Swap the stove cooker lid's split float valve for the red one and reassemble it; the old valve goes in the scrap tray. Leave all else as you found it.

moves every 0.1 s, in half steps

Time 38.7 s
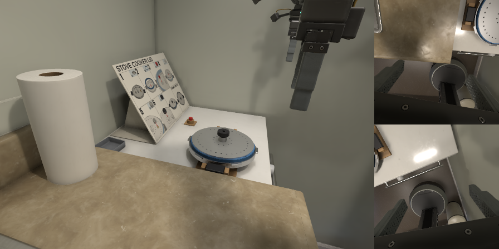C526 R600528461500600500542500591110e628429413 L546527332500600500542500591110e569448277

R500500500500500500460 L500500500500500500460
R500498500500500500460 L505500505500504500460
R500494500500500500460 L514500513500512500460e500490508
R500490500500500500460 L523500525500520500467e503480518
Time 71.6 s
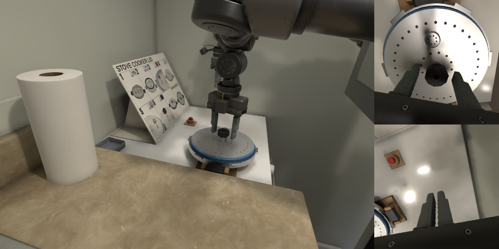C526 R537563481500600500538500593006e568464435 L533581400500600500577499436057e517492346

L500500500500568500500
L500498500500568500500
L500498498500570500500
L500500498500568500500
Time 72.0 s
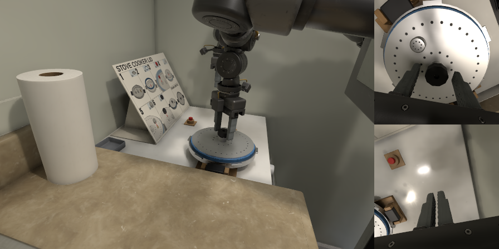C526 R537563481500600500538500593006e568464435 L533580400500600499540499408057e517490346

L500500500500568500500
L500500500500568500500
L500500500500568500500
L500500500500568500500
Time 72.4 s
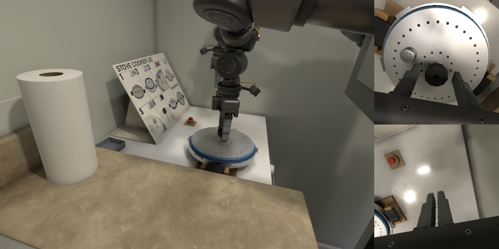C526 R537563481500600500538500593006e568464435 L533581400500600499495499400057e518488347

L500498500500568500500
L502498500500568500500
L502500500500568500500
L502500500500568500500
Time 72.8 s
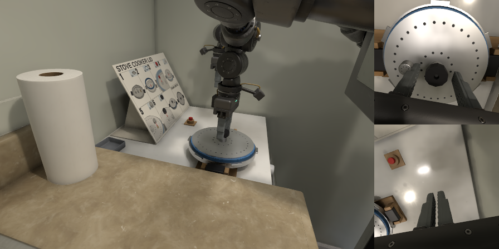C526 R537563481500600500538500593006e568464435 L533581400500600499451499413057e518486347

L500500500500568500500
L500500500500568500500
L500500500500558500500
L500500500500532500500
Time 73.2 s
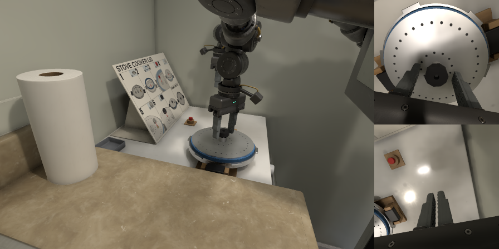C526 R537563481500600500538500593006e568464435 L533581400499600499420499441057e519484348

hold
hold
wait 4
L500500500500500500493
hold
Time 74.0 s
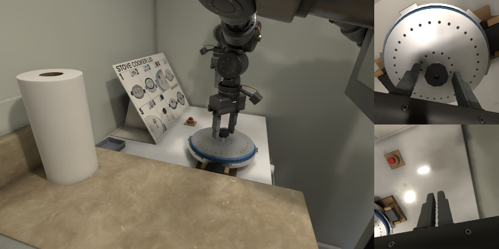C526 R537563481500600500538500593006e568464435 L533581400499600499419499442057e519484348

hold
L502498500500500500493
hold
L500500500500500500493
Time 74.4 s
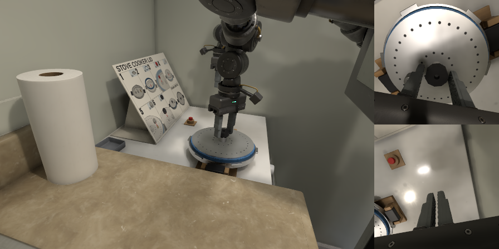C526 R537563481500600500538500593006e568464435 L533580400499600499419499442038e519484348

hold
L500500500500500500493
hold
L500500500500500500493
L500500500500500500504
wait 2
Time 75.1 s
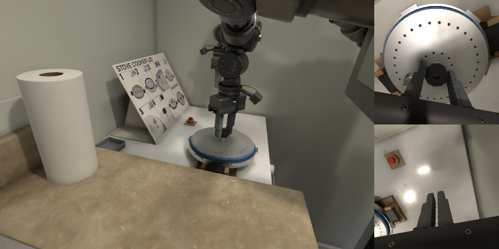C526 R537563481500600500538500593006e568464435 L533580400499600499419499442037e519484348

hold
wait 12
L500500500500488500500
L500500500500464500500
L500500500500444500500
